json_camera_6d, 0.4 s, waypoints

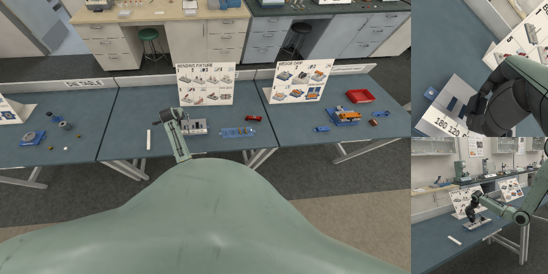R -177 -94 925, 14 49 86, -8 -86 50, 20, tips 20 28 148, 20 81 150, 8 54 76, -14 51 67. Camera 834, 0 -50 -87
{"arm": {"position": [-0.177, -0.094, 0.925], "rotation": [-0.987, 0.139, 0.082, -0.080, -0.861, 0.502], "gripper": 0.020, "thumb": [0.020, 0.028, 0.148], "index": [0.020, 0.081, 0.150], "middle": [0.008, 0.054, 0.076], "ring": [-0.014, 0.051, 0.067]}}

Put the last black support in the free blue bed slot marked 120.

{"arm": {"position": [-0.177, -0.086, 0.938], "rotation": [-0.988, 0.137, 0.077, -0.081, -0.865, 0.496], "gripper": 0.005, "thumb": [0.021, 0.046, 0.144], "index": [0.023, 0.063, 0.145], "middle": [0.008, 0.054, 0.076], "ring": [-0.014, 0.051, 0.067]}}
